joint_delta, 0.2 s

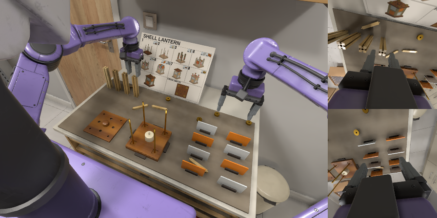R joints 141 37 48 92 -20 -103 70, 514 -217 217, 0 0 -100, 0 -100 0, 94. L joints 125 23 39 58 -14 -99 47, 632 268 166, 0 0 -100, -1 -100 0, 40. Torso joints 724. Base. Camera 39 -136 626, 65 26 -71, 40 -92 3

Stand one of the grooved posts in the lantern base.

L487503493515482535489500 B500500500
